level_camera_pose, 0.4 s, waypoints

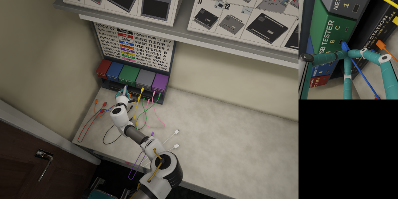R -151 941 566, -3 52 85, -26 82 -51, 0, tips 0 -6 200, 5 2 201, -5 2 201. Base. Camera 1097, 1 88 47, 100 -1 0
R462735392497552585474582449000t500500500i500500500m500500500 B500500500

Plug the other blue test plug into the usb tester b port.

R461736393497552585474582449000t500505498i490495496m510496496
